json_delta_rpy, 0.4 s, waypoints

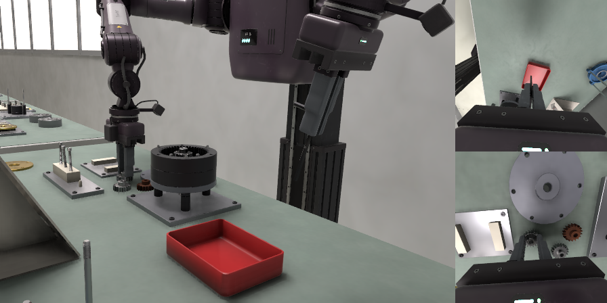R 423 -142 25, 0 0 -100, 0 100 0, 23. L 459 428 222, 4 -26 -97, 99 14 0, 5. Base. Camera 855 725 293, -64 -74 -22, -76 65 4

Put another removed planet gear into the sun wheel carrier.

{"right": {"position": {"x": 0.1, "y": 0.3, "z": 2.3}, "rotation": {"roll": 0.0, "pitch": -0.1, "yaw": 0.0}, "grip": 0.00}, "left": {"position": {"x": 0.1, "y": -0.2, "z": 0.1}, "grip": 0.00}}
